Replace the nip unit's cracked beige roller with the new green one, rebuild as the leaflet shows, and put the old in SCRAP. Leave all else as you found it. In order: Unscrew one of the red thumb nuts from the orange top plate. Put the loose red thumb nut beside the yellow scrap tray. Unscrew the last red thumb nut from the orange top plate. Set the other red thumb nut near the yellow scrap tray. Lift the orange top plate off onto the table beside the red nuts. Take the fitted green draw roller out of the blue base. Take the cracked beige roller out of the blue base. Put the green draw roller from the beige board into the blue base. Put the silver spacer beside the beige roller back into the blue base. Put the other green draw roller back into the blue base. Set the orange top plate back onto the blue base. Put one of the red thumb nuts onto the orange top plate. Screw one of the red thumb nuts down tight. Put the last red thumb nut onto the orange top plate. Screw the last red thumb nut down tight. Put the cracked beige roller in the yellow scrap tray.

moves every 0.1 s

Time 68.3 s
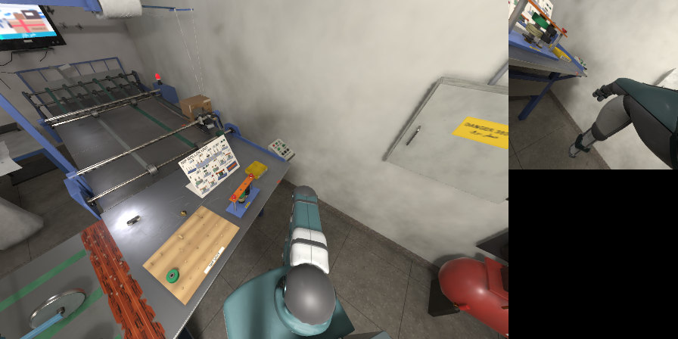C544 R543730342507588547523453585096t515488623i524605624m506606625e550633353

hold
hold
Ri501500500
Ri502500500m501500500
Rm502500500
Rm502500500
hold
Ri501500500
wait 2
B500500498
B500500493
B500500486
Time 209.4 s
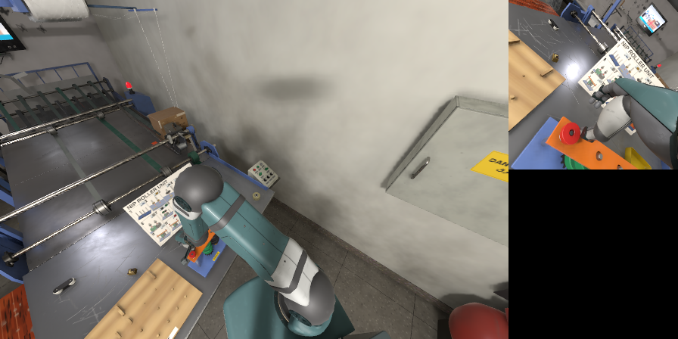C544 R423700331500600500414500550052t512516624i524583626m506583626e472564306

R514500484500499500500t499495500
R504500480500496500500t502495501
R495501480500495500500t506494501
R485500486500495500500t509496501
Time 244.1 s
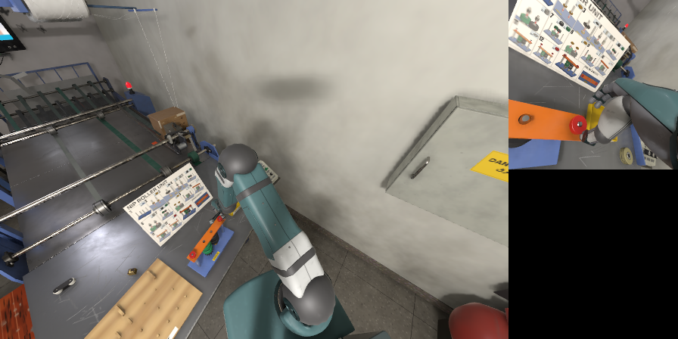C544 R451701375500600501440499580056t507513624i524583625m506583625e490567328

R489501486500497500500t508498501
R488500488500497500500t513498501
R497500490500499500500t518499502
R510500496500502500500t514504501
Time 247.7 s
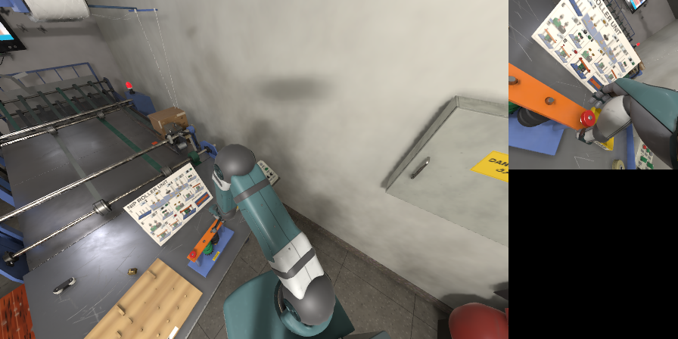C544 R452702369508599510426499567057t515511625i524583625m506583625e489565326

R501499499504494497500
R502499497507489495500
R502500497506489494500
R502501498504491495500
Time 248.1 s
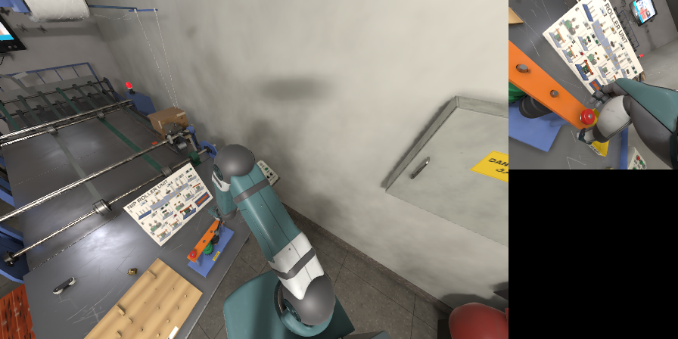C544 R453701369512598518418500557057t515511625i524583625m506583625e488565326

R501500499503495497500
hold
hold
hold
Rt500505500i500495500m500495500
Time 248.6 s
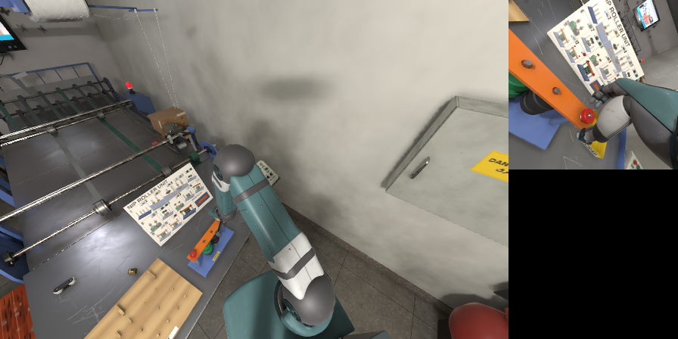C544 R453701369513597521416500555057t515511625i524583625m506583625e488565326

hold
Ri500495500m500495500
Rt500504500i500495500m500495500
Rt500504500i500495500m500495500
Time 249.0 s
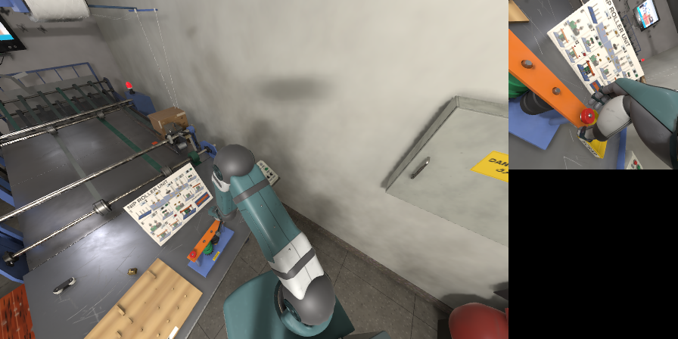C544 R453701369513597521416500555047t515516625i524577625m506578625e488565326

Rt500504500i500495500m500495500
Rt500504500i500495500m500495500
Rt500505500i500495500m501495500
Rt500505500i500495500m501495500
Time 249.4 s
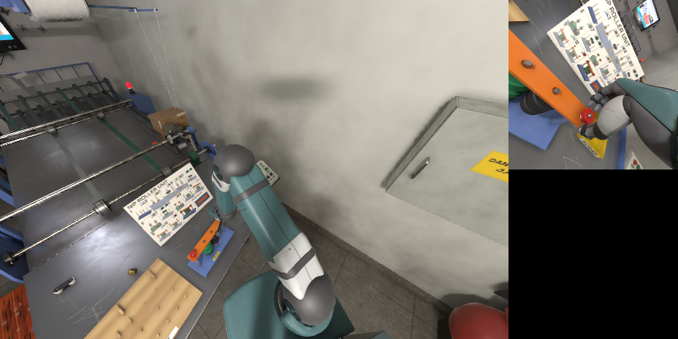C544 R453701369513597521416500555036t515520625i524571625m506571625e488565326

Rt500505500i500495500m500495500
Rt500505500i500495500m500495500
Rt500505500i500495500m500495500
Rt500505500i500495500m500495500
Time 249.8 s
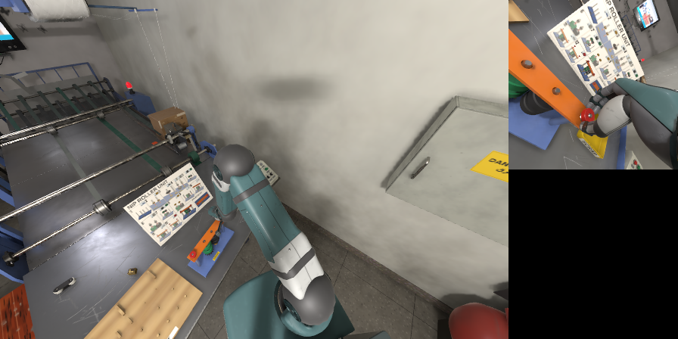C544 R453701369513597521416500555025t516526625i524566626m507566626e488565326

Rt500502500i500499500m500499500
Rt500509497i499496498m500496498
Rt501516495i499493498m499493497
Rt501521494i498490497m499491496
Rt501519494m499491496
R500500501498503502500t501520494i498490497m500490496
R501500502494509504500
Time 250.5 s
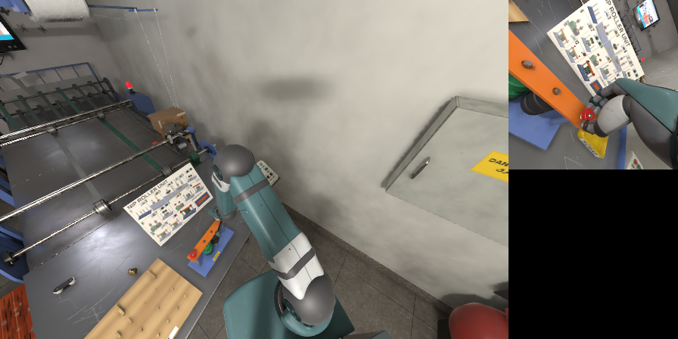C544 R453701369513597520417499556021t515528624i524564625m506565625e488565326

R501499502492514507500
R502499502491516508500
R502499503492516508500
R502500503492516508500t506519494m499489496
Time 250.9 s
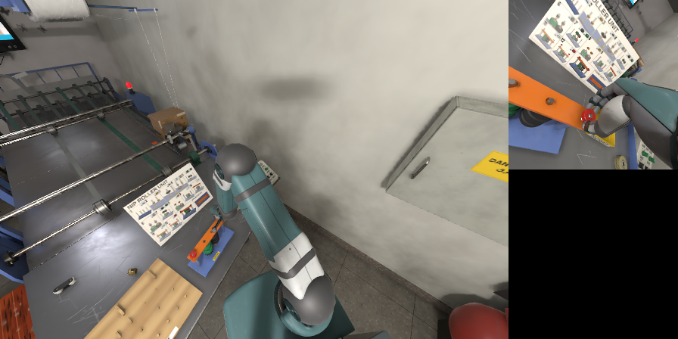C544 R453701368507599508429499570021t512528624i524563625m507565625e490565326

R503500502493516509500
R503500502493516509500
R503500502494516509500
R503500502494516510500t509520494
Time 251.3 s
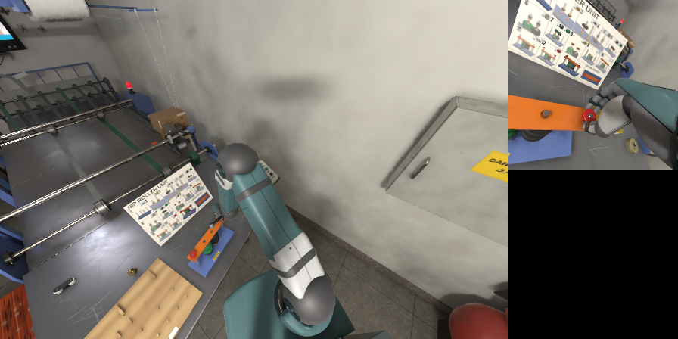C544 R453701369493600496448500586021t511528624i524563625m506565625e490565327

R503500501496513508500
R503500501498507504500
hold
Rt511519494
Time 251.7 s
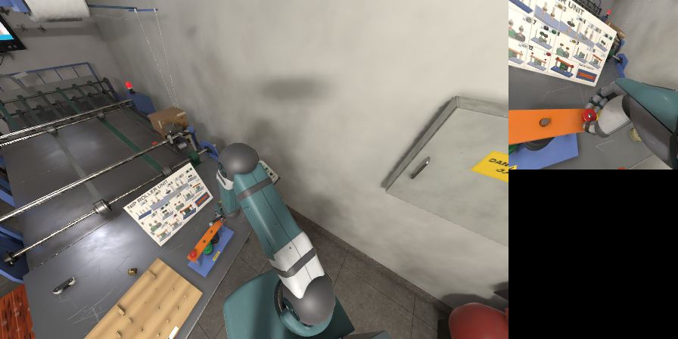C544 R454701369486599494458500591020t511529624i524563625m506565625e491565328

hold
Rt506510498i499495499m500495499
Rt499500500i500499500m500499500
Rt499498500i500502500m500502500
Rt499496500i500504500m500504500
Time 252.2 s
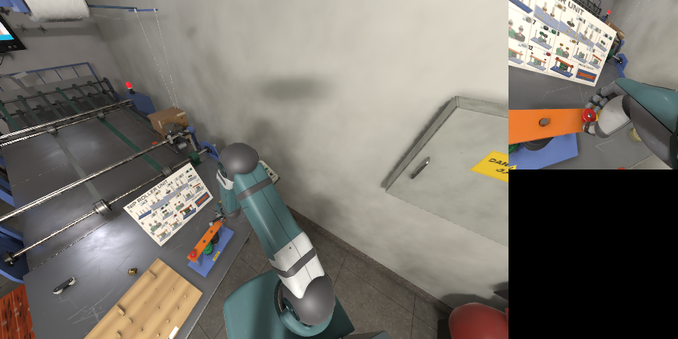C544 R454701369486599494458500591023t511527624i525565626m506566625e491565328

Rt501490500i500511500m500511500
Rt503487500i499515499m500513500
Rt504491500i499510499m500509500
hold
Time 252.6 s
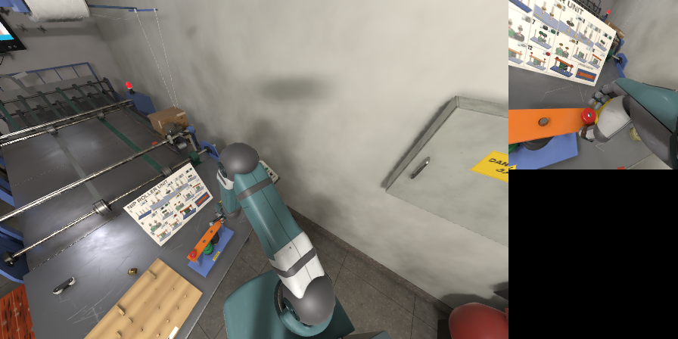C544 R454701369486599494459500591048t514516624i524579625m506578625e491565328

hold
Ri500499500
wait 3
R500488500t500488500i500512500m500512500
R501477503500501500500
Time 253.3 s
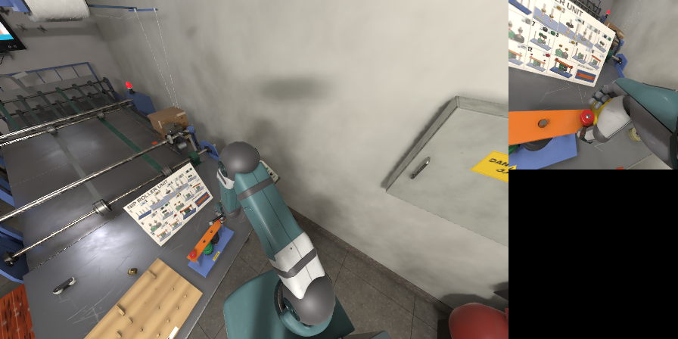C544 R454698369485599494459499591059t515510624i524584625m506584625e492564327

R507477517500502499500i500510500
R514487532501504498500
R519501544501505498500
R522514548501505497500
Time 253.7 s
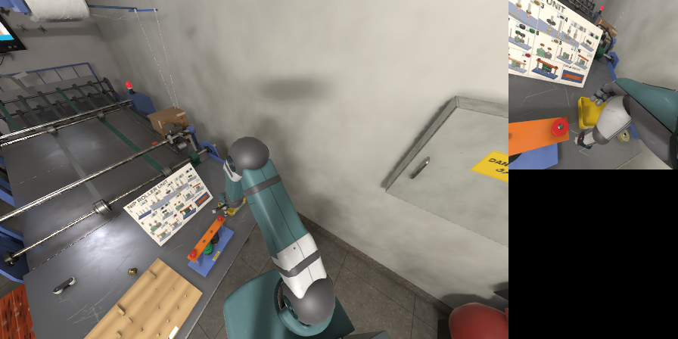C544 R459695382488599496464500593072t515503624i524590625m506590625e497561328

R526519549501505497500
R529520548502505497500
R531519547502505497500
R534519546501505497500
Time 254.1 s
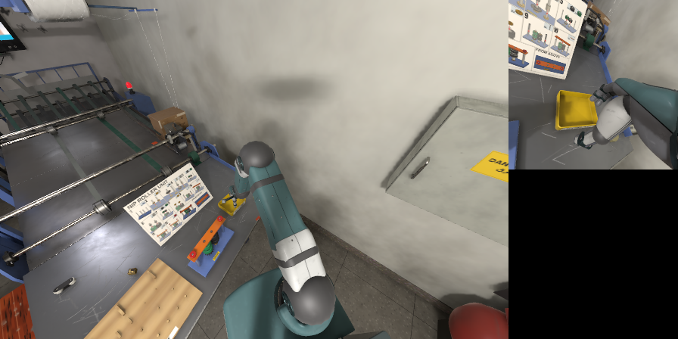C544 R470703402492600498471500596072t515503624i524590625m506590625e502571339

R536518544501506497500
R537518542502505497500
R539518541502505497500
R541517540501505497500
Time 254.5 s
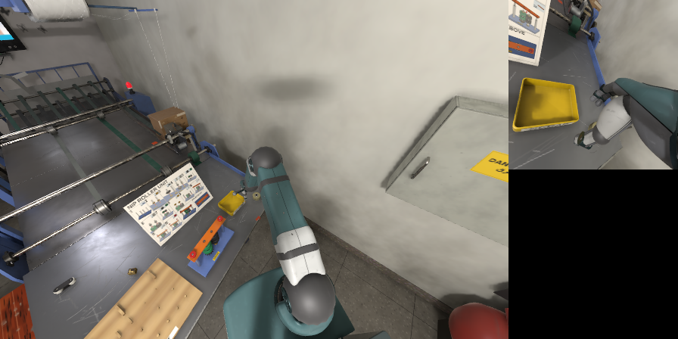C544 R485711420496600499478500597072t515503624i524590625m506590625e509582347

R542517538501505497500
R542518536501505497500
R537523529501504498500
R529527522501503498500
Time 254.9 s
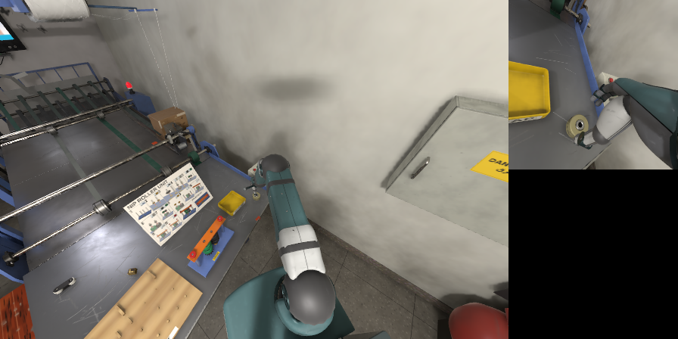C544 R500719433499600500484500599072t515503624i524590625m506590625e517594353

R517523512
R507515505
R501508501
R500506499
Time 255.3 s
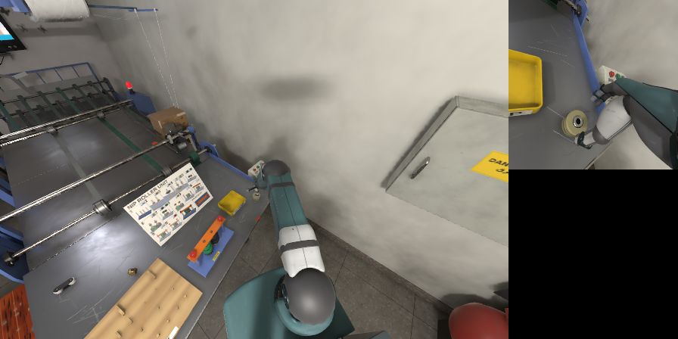C544 R503725435500600500485500599072t515503624i524590625m506590625e519602355

R501504499
R500503500
hold
hold
hold
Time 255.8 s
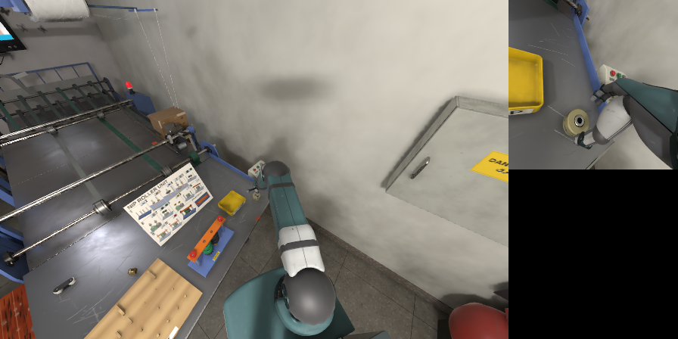C544 R503726435500600500485500599072t515503624i524590625m506590625e519603355

R500509500
R500519500
R500526500
R500525500
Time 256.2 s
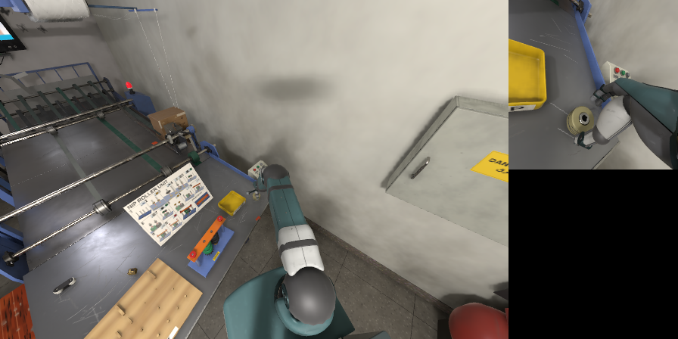C544 R503733435500600500485500599072t515503624i524590625m506590625e519609356

R500516500
R500506500
hold
hold
